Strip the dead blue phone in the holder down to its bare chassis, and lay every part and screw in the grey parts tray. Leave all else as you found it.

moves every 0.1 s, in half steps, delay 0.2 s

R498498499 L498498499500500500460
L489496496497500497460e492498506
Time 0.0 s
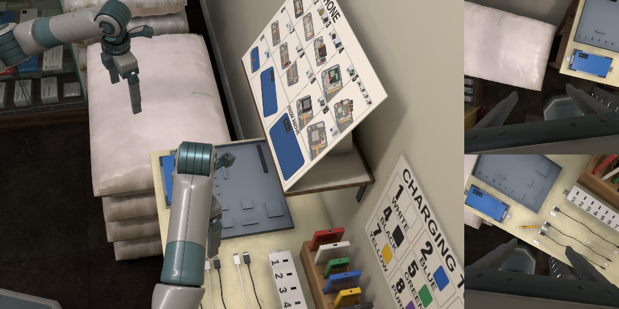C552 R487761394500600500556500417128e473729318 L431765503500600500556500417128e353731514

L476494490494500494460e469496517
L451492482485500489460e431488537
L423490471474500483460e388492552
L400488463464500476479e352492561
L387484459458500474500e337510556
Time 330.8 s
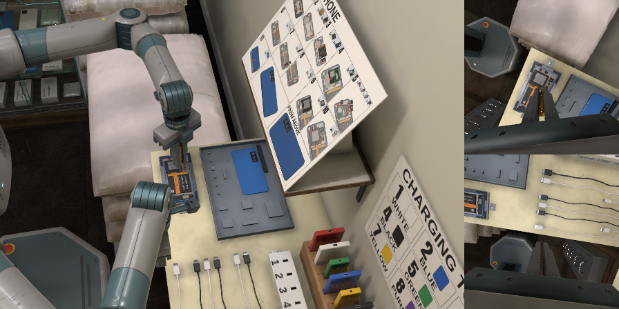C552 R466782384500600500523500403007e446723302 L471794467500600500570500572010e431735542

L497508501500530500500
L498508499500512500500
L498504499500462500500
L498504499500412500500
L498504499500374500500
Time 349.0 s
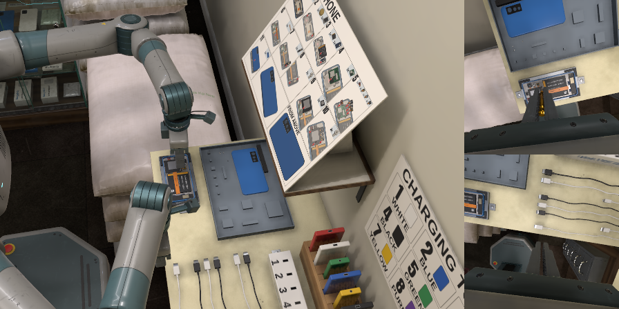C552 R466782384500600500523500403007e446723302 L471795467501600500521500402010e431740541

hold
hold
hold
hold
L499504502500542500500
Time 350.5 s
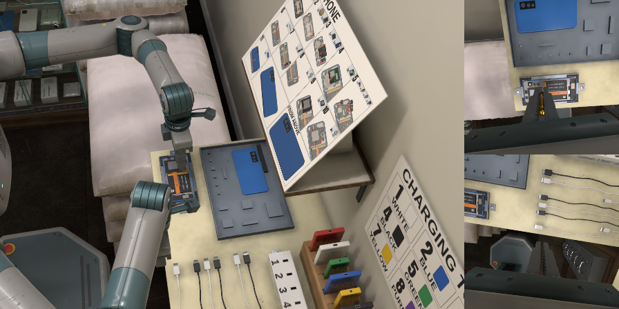C552 R466782384500600500523500403007e446723302 L471795467500600500537500407010e431741541

R497498503 L497494501500350500500
R498500514 L497492501500350500500
R500504534501500498500 L496488501500360500500e501506496
R504510566501500496500 L491474510500404500500e499480508
R506516599500500494500 L484458522498460499500e493446527
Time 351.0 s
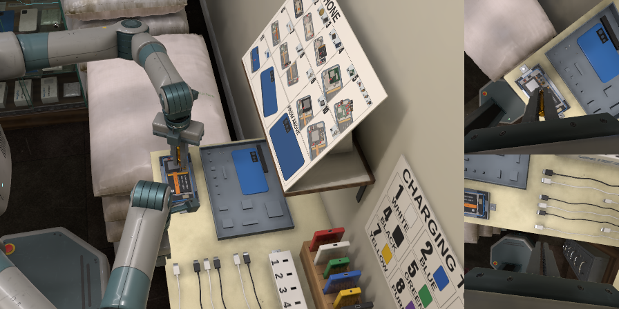C552 R466782385500600500523500403007e446723303 L471794468500600500599500483010e431744540

R506520624501500492500 L465450556498520499500e470420566
R507520639501502492500 L442450588498562499500e446426594
R507522645503502490500 L419454619500586500500e419446619
R507522647503502490500 L404460635499598502500e404468622
R507524647503500490500 L399462642501604503500e388476624
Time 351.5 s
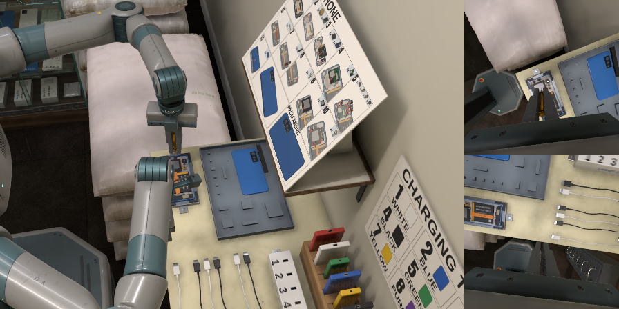C552 R468786405504600500523499403007e458724319 L466787476501600500600499493010e427734548

R505524647503500490500 L398464646501608503500e378482618
R507524647503500490500 L396462645501608503500
R507526645503500490500 L395466642501606503500
R509524646503500490500 L402466634502600501500
R509524646505500491500 L412468621502592501500
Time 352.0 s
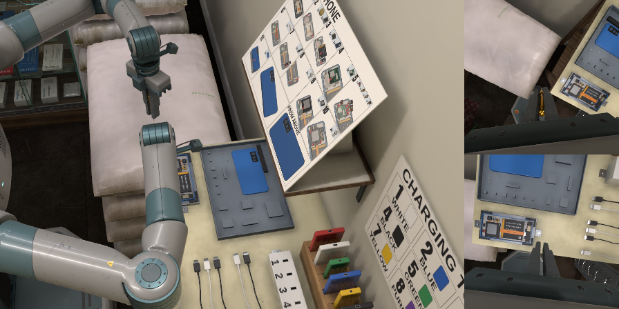C552 R470791434510600501522499402007e469726346 L447780504501600499572499430010e405729573

R509522642505500491500 L432474592502572501500
R508524631505502491500 L452482562501552503500
R508524599 L472490533
R507524563502500494500 L487494515502514501500
R505518531 L495496503502506501500
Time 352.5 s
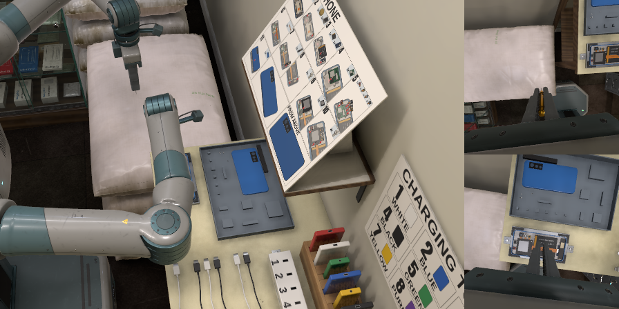C552 R472796462515599503521500402007e472730374 L433775524501600499527499404010e381727588

hold
hold
R498500499503500499500
hold
R499498497
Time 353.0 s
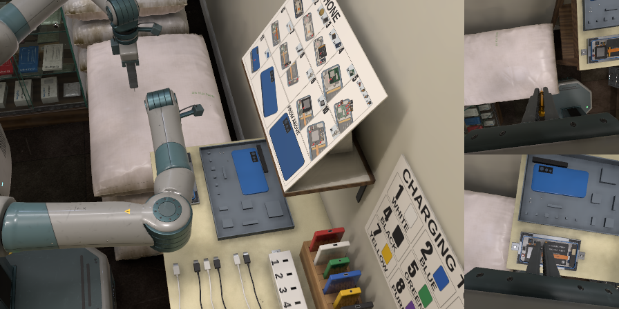C552 R473799468517599503521499402007e472732382 L432775526500600500523500403010e379727589

hold
hold
R499498496 L499498496
R500498494
L500498494
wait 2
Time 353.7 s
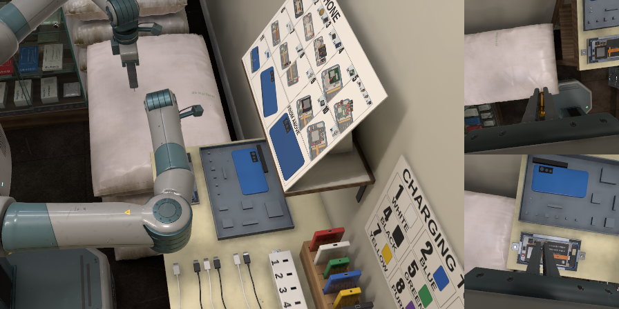C552 R473799468517598504521500402007e472732381 L432775526500600500523500403010e379727589

hold
R499504497
R501510498
R501514498
R501514498
